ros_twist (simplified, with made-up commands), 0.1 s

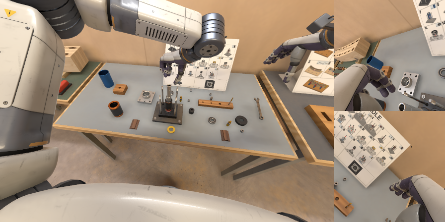R 569 -347 293, 0 0 -100, 99 17 0, 96, tips 15 -12 123, 21 106 124, 4 106 125, -13 107 122, -28 104 102. L 532 44 247, -3 16 -99, -71 -70 -10, 38, tips 15 -20 125, 24 -74 125, 7 -74 125, -10 -40 66, -22 -39 59. Camera 124 10 549, 61 8 -79, 13 -99 0

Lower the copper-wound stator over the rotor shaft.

right_twist: {linear: {x: 0.000, y: 0.000, z: 0.000}, angular: {x: 0.00, y: 0.00, z: 0.00}}
right_gripper: {position: 0.096}
right_thumb: {thumb_x: 0.000, thumb_y: 0.000, thumb_z: 0.000}
right_index: {index_x: 0.000, index_y: 0.000, index_z: 0.000}
right_middle: {middle_x: 0.000, middle_y: 0.000, middle_z: 0.000}
right_ring: {ring_x: 0.000, ring_y: 0.000, ring_z: 0.000}
right_little: {little_x: 0.000, little_y: 0.000, little_z: 0.000}
left_twist: {linear: {x: -0.003, y: 0.002, z: 0.007}, angular: {x: 0.00, y: 0.00, z: 0.00}}
left_gripper: {position: 0.039}
left_thumb: {thumb_x: 0.000, thumb_y: 0.000, thumb_z: 0.000}
left_index: {index_x: 0.000, index_y: 0.000, index_z: 0.000}
left_middle: {middle_x: 0.000, middle_y: 0.000, middle_z: 0.000}
left_ring: {ring_x: 0.000, ring_y: 0.000, ring_z: 0.000}
left_little: {little_x: 0.000, little_y: 0.000, little_z: 0.000}
